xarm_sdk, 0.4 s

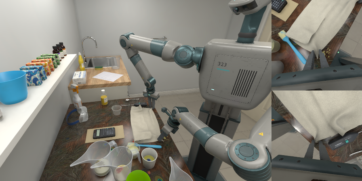R -60 -491 814, -21 1 -98, -7 -100 0, 20. L 223 -276 816, -4 -37 -93, -99 11 0, 20. Camera 862 -38 1508, -73 -50 -46, -56 83 0
right.set_servo_cartesian([-60.0, -490.8, 814.2, 180.0, 12.0, -3.8])
right.set_gripper_position(133)
left.set_servo_cartesian([223.2, -275.9, 815.6, -180.0, -21.8, -96.2])
left.set_gripper_position(132)

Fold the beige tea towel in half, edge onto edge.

right.set_servo_cartesian([-59.0, -490.7, 812.5, 180.0, 12.0, -3.7])
right.set_gripper_position(66)
left.set_servo_cartesian([221.9, -277.5, 813.7, -180.0, -22.2, -96.2])
left.set_gripper_position(66)
